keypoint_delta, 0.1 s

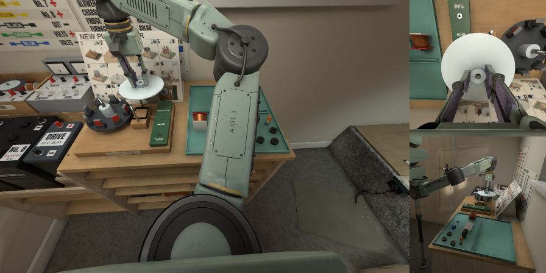R -232 280 478, 1 100 0, -100 1 -5, 30. Base. Head -3 52. Camera 468, 0 78 62, 100 0 0

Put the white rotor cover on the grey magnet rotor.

R440500480488500500508500500 B500500500 E501499
